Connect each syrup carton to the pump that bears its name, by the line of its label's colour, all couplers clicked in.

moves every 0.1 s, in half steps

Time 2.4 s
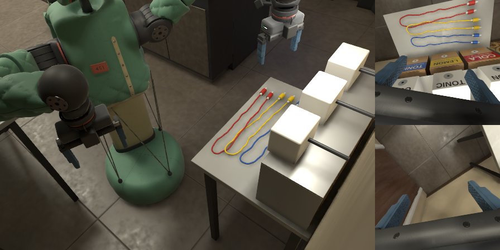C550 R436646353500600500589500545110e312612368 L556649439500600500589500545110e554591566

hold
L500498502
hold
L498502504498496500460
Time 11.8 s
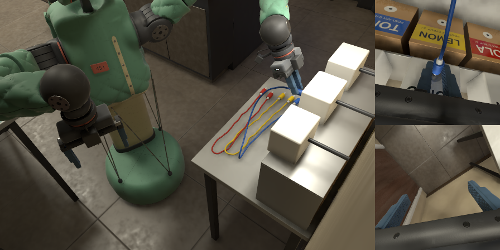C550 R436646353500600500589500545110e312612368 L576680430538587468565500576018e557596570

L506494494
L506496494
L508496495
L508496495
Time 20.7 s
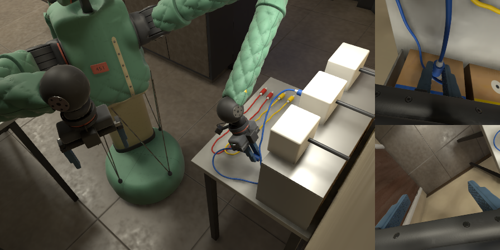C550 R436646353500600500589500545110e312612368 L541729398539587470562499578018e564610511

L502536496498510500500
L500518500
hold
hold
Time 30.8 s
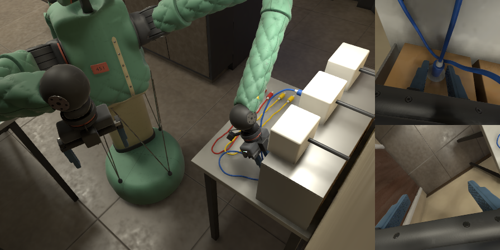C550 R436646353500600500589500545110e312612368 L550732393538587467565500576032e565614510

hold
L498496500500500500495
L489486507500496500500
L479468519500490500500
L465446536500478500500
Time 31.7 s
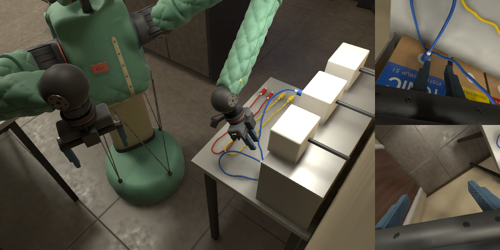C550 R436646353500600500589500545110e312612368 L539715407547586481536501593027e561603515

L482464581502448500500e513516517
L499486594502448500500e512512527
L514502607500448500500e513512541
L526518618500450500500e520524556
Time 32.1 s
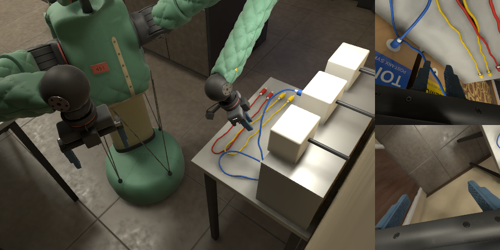C550 R436647353500600500589500545110e312612368 L538712426550587500499501600027e564605525

L531524621502454500500e525534564
L535530621502456500500e527542570
L536530617502456500500e521538574
L534532617502456500500e515534575
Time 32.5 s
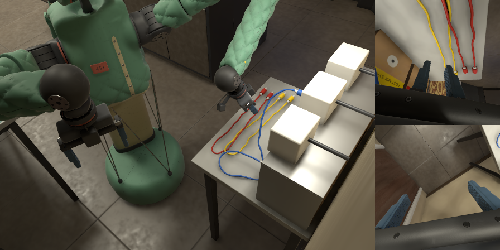C550 R436646353500600500589500545110e312612368 L546718451547587516466500594027e569613544

L534530615500456500500e512542581
L534530619500456498500e515560595
L532530617502456498500e516580605
L530528608502460500500e509588601
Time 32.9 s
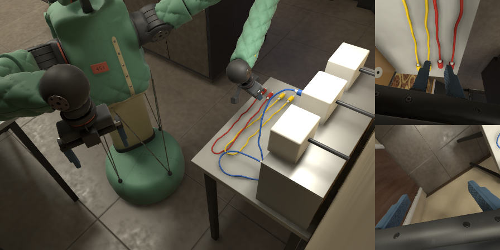C550 R436646353500600500589500545110e312612368 L553725475540587530438501579027e572627568

L527524592502466500500e504586590
L519516570502474498500
L512510551502480498500e497540542
L506504532e495506516
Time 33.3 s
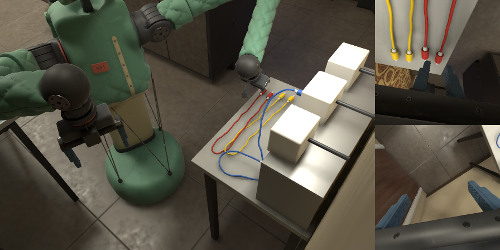C550 R436646353500600500589500545110e312613368 L558730490532587538424500565027e572644586

L501500514500496500500e496486494
Le501488490
hold
hold
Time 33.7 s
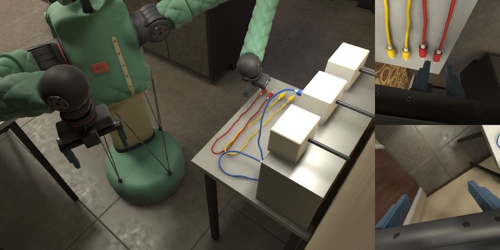C550 R436646353500600500589500545110e312613368 L558730492532587538423500563027e572644587

L503504510
L511516519
L516530527500502498500
L522540532
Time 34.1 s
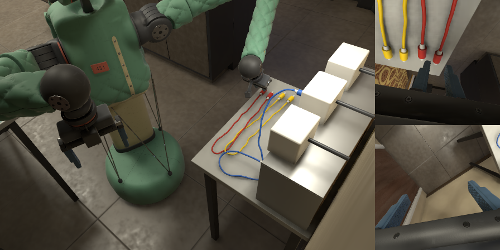C550 R436646353500600500589500545110e312613368 L561734495532587538423500564027e571647591

L518542529
L511538521500502500500
L505530512
L503520508
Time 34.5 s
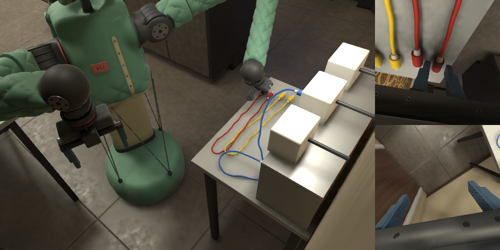C550 R436646353500600500589500545110e312613368 L564743499532587538424500565027e570645592

L502510504500500500500
hold
hold
L496496504500500500473
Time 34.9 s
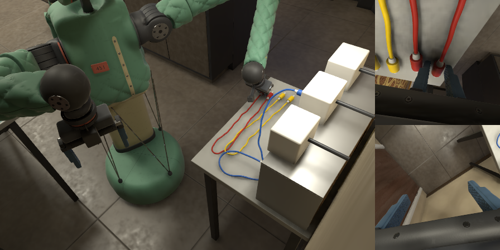C550 R436646353500600500589500545110e312613368 L564745499532587538424500565027e571647592

hold
L498496502
hold
hold
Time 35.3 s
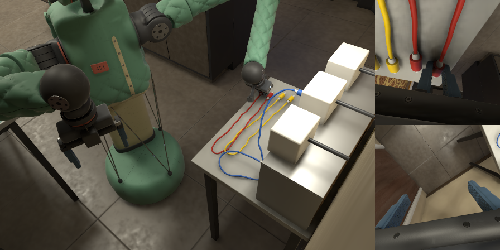C550 R436646353500600500589500545110e312613368 L564745499532587538424500564018e571647592

hold
L498468504500508500500
L496438504500518500500
L492406499500528498500
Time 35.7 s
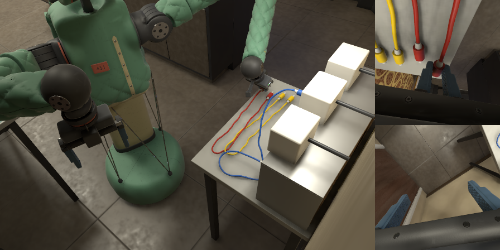C550 R436646353500600500589500545110e312613368 L564737499535587535430500571018e569638592

L486390493500534500500
L482390473500538500500e475436506
L478402448500542500500e493470489
L477432432500538500500
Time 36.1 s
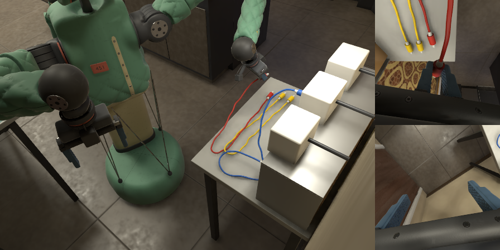C550 R436646353500600500589500545110e312613368 L560715491545586523453500588018e562623594

L477458428500532500500e532530452
L475466424500530500500e531512438
L472466422500532500500e516468423
L468464415500532500500e504436412
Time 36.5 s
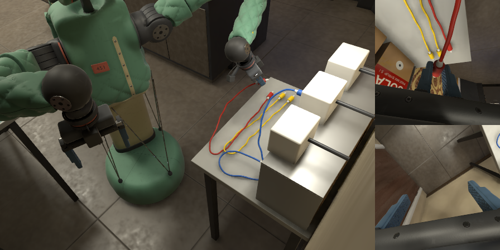C550 R437646353499600500589500545110e312613368 L555708475549586514474499597018e567622583

L465460407498534500500e495424403
L461460397498538502500
L462460391498542502500
L462460389498542500500e491454405
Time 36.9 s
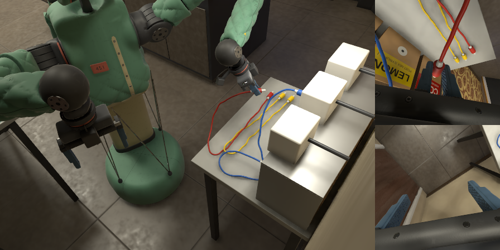C550 R436646353500600500589500545110e312612368 L547700452550586499503499600018e564607564

L462458391498542500500e492466409
L462458391500540502500e488464411
L460456389500540500500
L460458391498542500500
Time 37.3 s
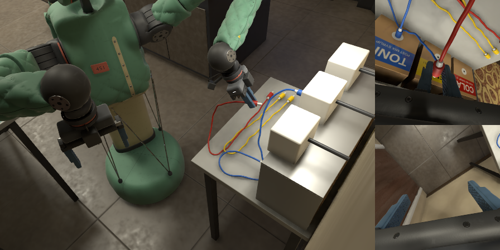C550 R436646353500600500589500545110e312612368 L539692429548586485532499595018e561598547

L468456387498542500500
L484456385498542502500
L502462394498536502500
L516470415498530500500e502508450
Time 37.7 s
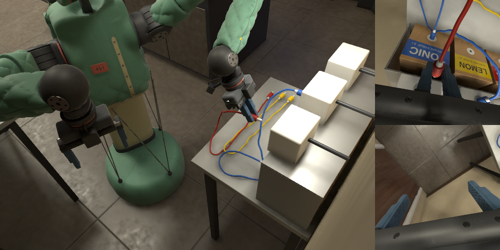C550 R436646353500600500589500545110e312612368 L537684406541587472557499582018e558594534

L523478437498522500500
L521484459498514500500
L514490477498508500500
hold
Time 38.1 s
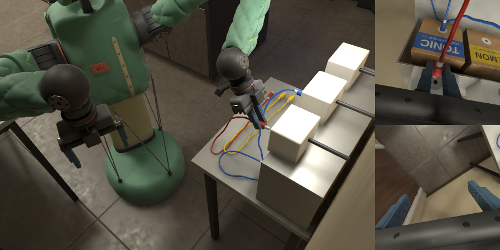C550 R436646353500600500589500545110e312612368 L541682398538587468565500576018e559595530

hold
hold
hold
L500496500
L504494500
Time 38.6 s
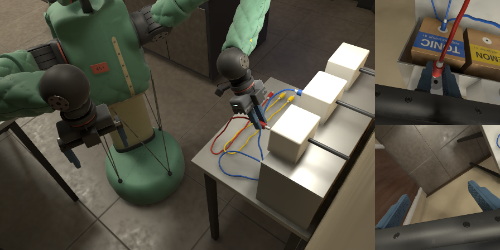C550 R436646353500600500589500545110e312612368 L541682398538587468565500576018e559595530

L506494500
L508494499
L508494499
L508494499
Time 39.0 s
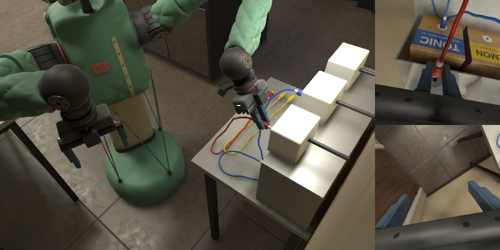C550 R436646353500600500589500545110e312612368 L544681397538587468565500576018e559596531

L506496498
L506496496
L506496496
L506496494
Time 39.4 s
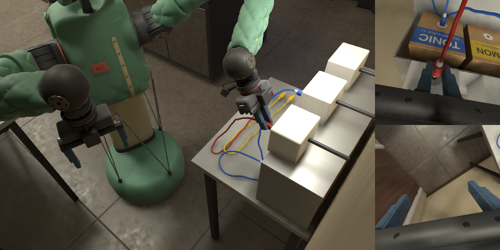C550 R436646353500600500589500545110e312612368 L546681396538587468565500576018e559596531

L506496494
L506496494
L506496494
L504496494
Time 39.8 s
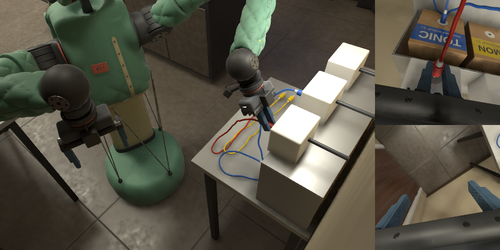C550 R436646353500600500589500545110e312612368 L547681395538587468564500576018e559596530

L504496494
L507496492
L509496491
L509496491
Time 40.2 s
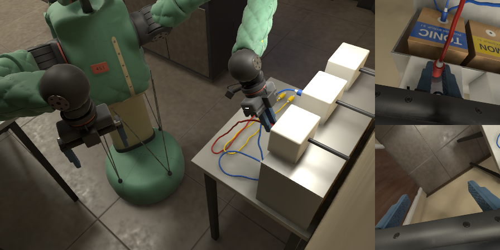C550 R436646353500600500589500545110e312612368 L549681394538587468564500577018e559596529

L511496491
L511496489
L511498489
hold
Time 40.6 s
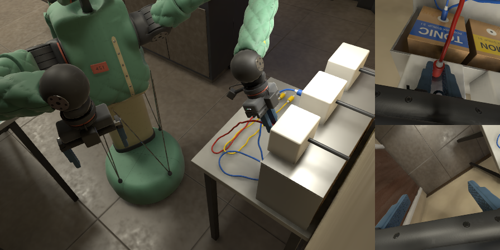C550 R436646353500600500589500545110e312612368 L550681393538587469564500577018e559596528

hold
L500496500
L494496504
L492496505
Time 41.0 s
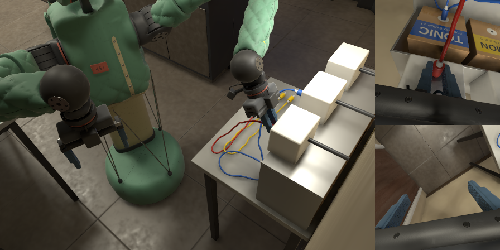C550 R436647353500600500589500545110e312612368 L550681393538587468564500577018e559596528

hold
hold
hold
L496494502500500500500
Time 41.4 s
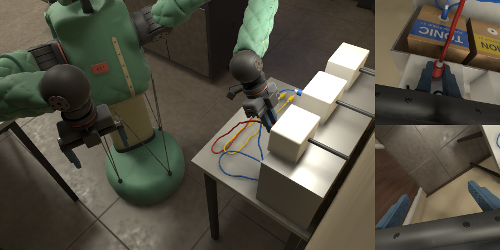C550 R436646353500600500589500545110e312612368 L550681393539586468564500577018e559596529

hold
hold
hold
L498496502
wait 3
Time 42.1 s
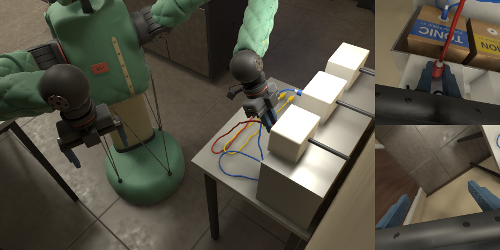C550 R436646353500600500589500545110e312612368 L550681393538587468564500576018e559596529

L496496502500500500515
hold
hold
hold
hold
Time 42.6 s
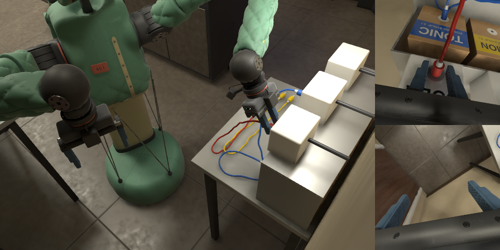C550 R436646353500600500589500545110e312612368 L550681393538587468564500576033e559596529

L491486507500498500500
L478470521500496500500
L472462550500486500500
L474466584500472500500
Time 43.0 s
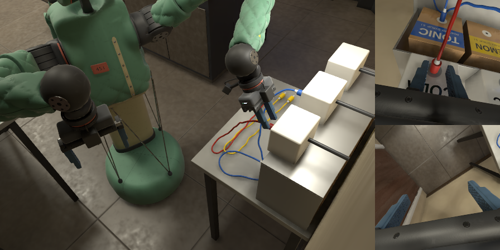C550 R436646353500600500589500545110e312612368 L547677398540587469561500579033e558594533

L486488607500462500500
L500514616500458498500e505506546
L510534617502458500500
L514540613502458500500
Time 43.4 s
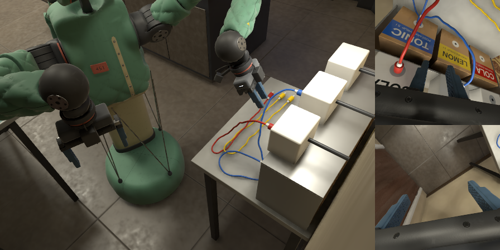C550 R436646353500600500589500545110e312612368 L546678421547586481536501593033e558594547

L514540615502456500500
L512538615502458500500
L510540615500458500500e518538551
L510544613500456500500e519544549
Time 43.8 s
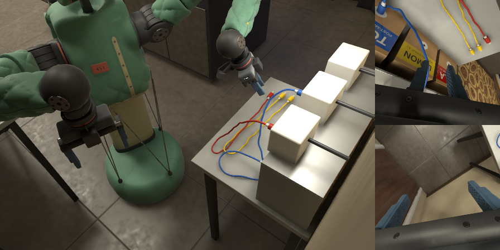C550 R436646353500600500589500545110e312612368 L549686442550587495510500599033e561601561

L512556609502454500500e519546539
L515568597502454498500e520546528
L516580585502454498500
L517590575502456500500
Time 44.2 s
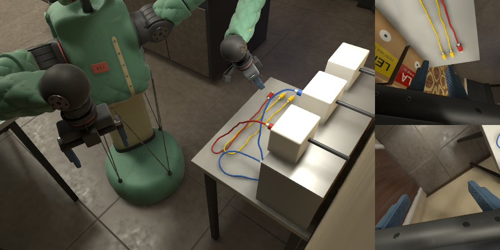C550 R436646353500600500589500545110e312613368 L552702466549586513473501596033e566612571

L523592570502456500500
L531588566500456500500
L534578561500460500500
L534564553500466500500
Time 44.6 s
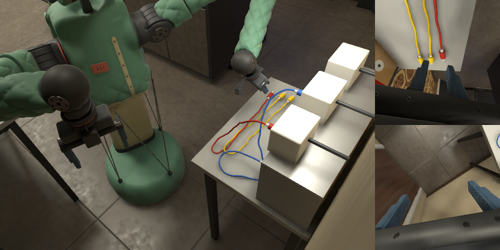C550 R436646353500600500589500545110e312613368 L559722480541587528444500583033e570625576

L527542538500476498500
L518528527500482498500
L509516517500490500500
L503504508
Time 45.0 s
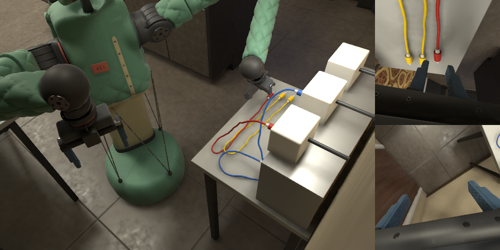C550 R436646353500600500589500545110e312613368 L564730485537587533433500575033e571632580

hold
hold
L500498504
L507508511
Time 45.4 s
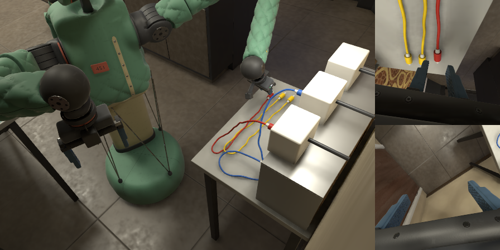C550 R436646353500600500589500545110e312613368 L564730486537587533433500575033e571632581

L515522519
L522536526500502500500
L526544528
L520544524500502498500
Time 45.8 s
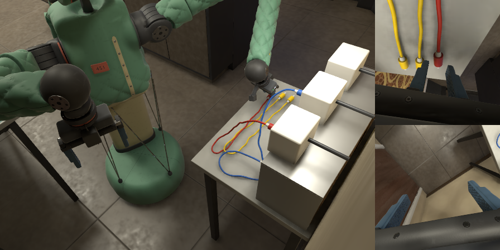C550 R436646353500600500589500545110e312613368 L570739491537587533434500575033e571638585

L511536515
L503524508
L502514506
L500504504
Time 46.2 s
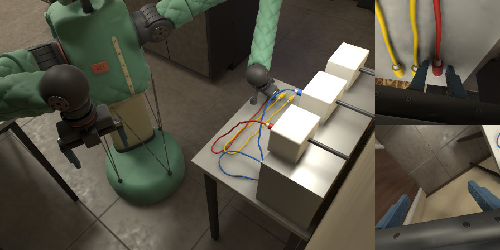C550 R436646353500600500589500545110e312613368 L571745492538586533434500576033e572641585

hold
L498496502500500500467
hold
hold
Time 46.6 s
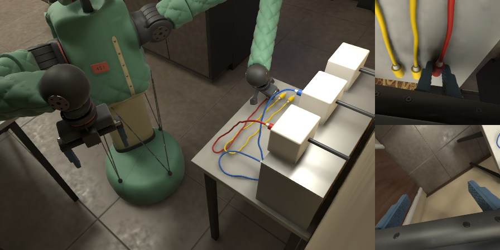C550 R436646353500600500589500545110e312613368 L571745492538586533434500576019e572641585

L498496504
hold
hold
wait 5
L498478506500512500500
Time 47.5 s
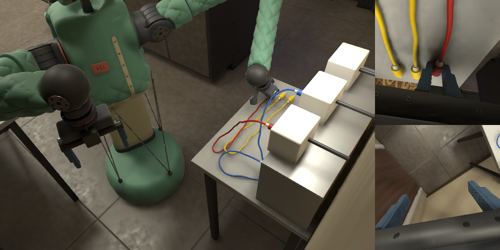C550 R436646353500600500589500545110e312613368 L571745492538586533435500576018e572641585

L496460506500526500500
L498448500500538500500
L504446494500546500500
L513456485500550500500e475440506
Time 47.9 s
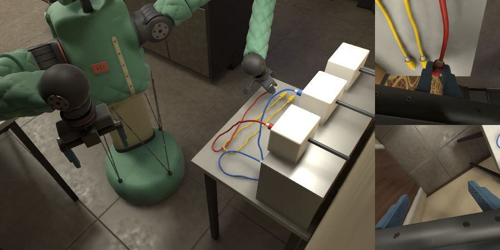C550 R436646353500600500589500545110e312613368 L572735491546587520460500592018e566628589

L524472476500550500500
L532486468500550500500
L541494463500550500500
L541496461500550500500
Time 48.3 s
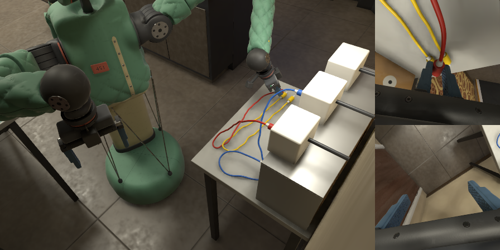C550 R436646353500600500589500545110e312613368 L580733484550587503496499600018e563621591

L539496459498550500500e502502498
L539496459498552498500e502500496
L541496459500552498500e502500494
L545498459500550500500e504504494
